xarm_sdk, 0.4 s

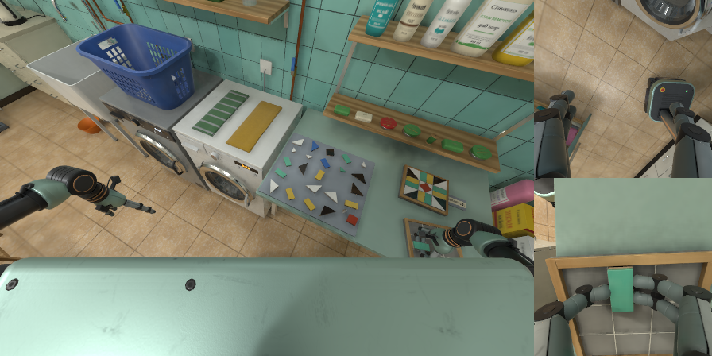R 244 -634 19, 0 0 -100, 97 -23 0, 25, tips 0 -23 129, 12 19 130, -12 19 130. L 345 511 157, 0 0 -100, 0 -100 0, 126, tips 0 75 145, 12 -74 147, -12 -74 147. Base. Camera 118 0 801, 50 0 -87, 0 -100 0
right.set_servo_cartesian([243.5, -633.5, 18.5, -179.9, 0.0, 76.8])
right.set_gripper_position(167)
right.move_thumb(0.0, -22.9, 129.1)
right.move_index(11.5, 19.0, 130.2)
right.move_middle(-11.5, 18.9, 130.3)
left.set_servo_cartesian([345.4, 511.0, 157.4, 179.9, 0.1, 0.0])
left.set_gripper_position(850)
left.move_thumb(0.0, 75.1, 145.4)
left.move_index(11.5, -74.1, 146.5)
left.move_middle(-11.5, -74.1, 146.5)
base.move(0.0, 0.0, 0.0)

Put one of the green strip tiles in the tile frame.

right.set_servo_cartesian([242.3, -632.7, 16.3, -179.9, 0.0, 76.8])
right.set_gripper_position(69)
right.move_thumb(0.0, -19.8, 128.0)
right.move_index(11.5, 16.3, 129.3)
right.move_middle(-11.5, 16.2, 129.3)
left.set_servo_cartesian([345.5, 511.1, 157.2, 179.9, 0.1, 0.0])
base.move(0.1, 0.2, 0.0)
